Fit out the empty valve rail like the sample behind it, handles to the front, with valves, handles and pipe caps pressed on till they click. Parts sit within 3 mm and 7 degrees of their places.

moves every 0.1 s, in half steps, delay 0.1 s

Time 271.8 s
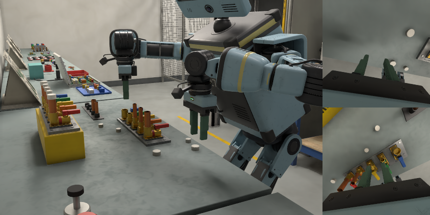C515 R462574563500600500491500600029e463532637 L526586479499600500458500591043e595541444

R434500566
R434500568
R434500568500500500497
R434500568
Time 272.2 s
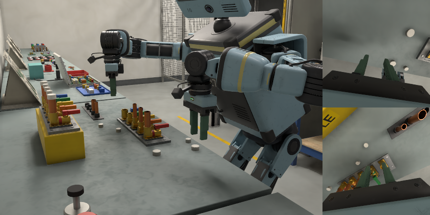C515 R448574578500600500491500600031e463534650 L526586479499600500458500591043e595541444

R434500568
R434502566e508494541
R436504567
R445514557
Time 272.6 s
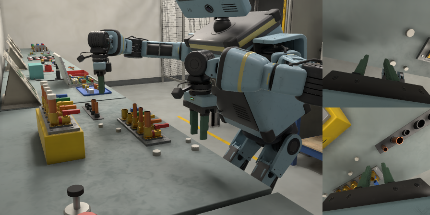C515 R433574592500600500491500600030e464534660 L526586479499600500458500591043e595541444

R464534538
R481540520
R492532508
R500520502
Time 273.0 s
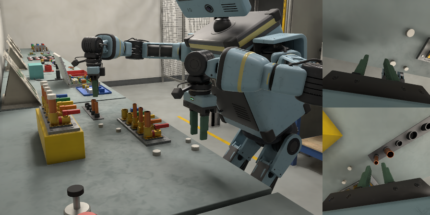C515 R426581600500600500491500600030e465536665 L526586479500600500458500591043e595541444

hold
hold
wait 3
R498522500500502500500
R499542498
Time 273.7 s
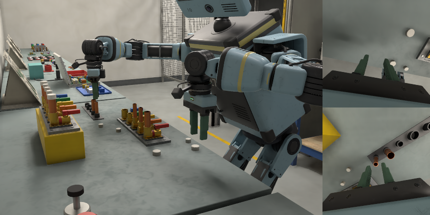C515 R426583600500600500491500600030e466537666 L526586479499600500458500591043e595541444

R499550498
R499544498
R500530500
hold
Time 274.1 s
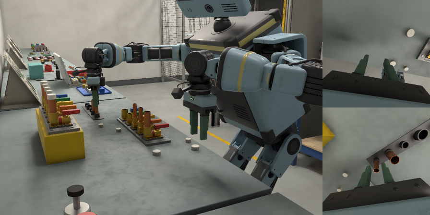C515 R426591599500600500492500600030e466541665 L526586479500600500458500591043e595541444

hold
R500500500500500500494
hold
R500500500500500500494
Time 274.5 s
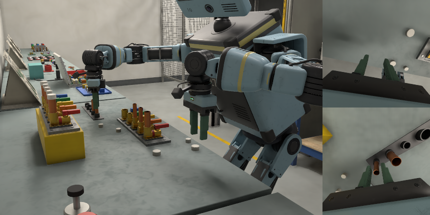C515 R426594599500600500492500600027e466542666 L526586479499600500458500591043e595541444

hold
R500500500500500500494
hold
R500500500500500500495
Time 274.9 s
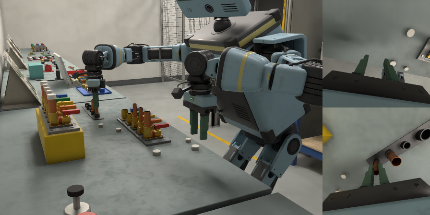C515 R426594599500600500492500600014e466542666 L526586479499600500458500591043e595541444

hold
R500500500500500500495
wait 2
R500490500
R500476500
R500454500
R500436498
